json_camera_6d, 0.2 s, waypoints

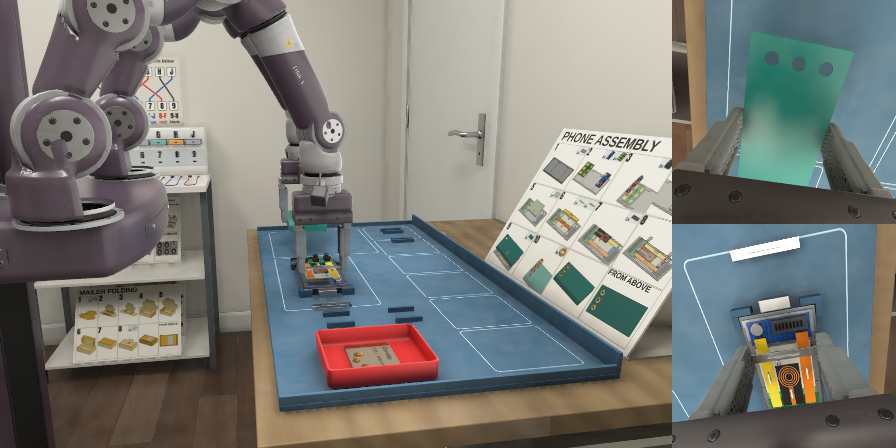R -23 67 926, 1 98 22, -98 4 -17, 61. L -69 -18 1186, 0 97 23, 99 -4 16, 75. Base. Camera 324, -1 -97 -22
{"right": {"position": [-0.023, 0.067, 0.926], "rotation": [0.176, 0.213, -0.961, -0.984, 0.043, -0.170], "gripper": 0.061}, "left": {"position": [-0.069, -0.018, 1.186], "rotation": [-0.168, -0.222, 0.961, 0.986, -0.040, 0.163], "gripper": 0.075}, "base": [0.000, 0.000, 0.000]}

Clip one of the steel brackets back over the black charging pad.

{"right": {"position": [-0.026, 0.062, 0.954], "rotation": [0.176, 0.218, -0.960, -0.984, 0.045, -0.170], "gripper": 0.051}, "left": {"position": [-0.069, -0.018, 1.186], "rotation": [-0.168, -0.223, 0.960, 0.986, -0.040, 0.163], "gripper": 0.065}, "base": [0.000, 0.000, 0.000]}
